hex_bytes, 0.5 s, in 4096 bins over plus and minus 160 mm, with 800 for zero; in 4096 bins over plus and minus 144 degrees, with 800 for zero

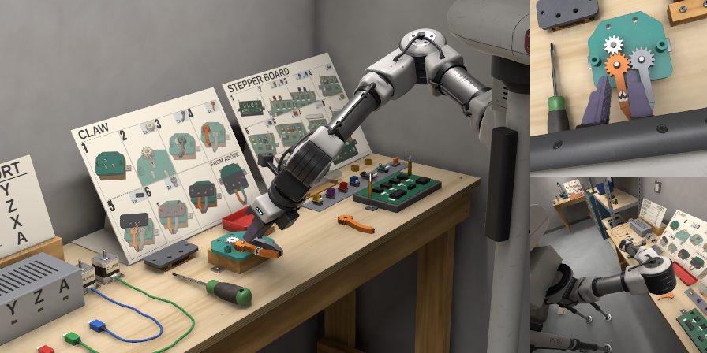R -42 715 1597, -47 79 40, 65 0 76, 20. Camera 796, -1 35 94, 100 3 0

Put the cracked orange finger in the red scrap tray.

76C7F18B87FC800804D0A
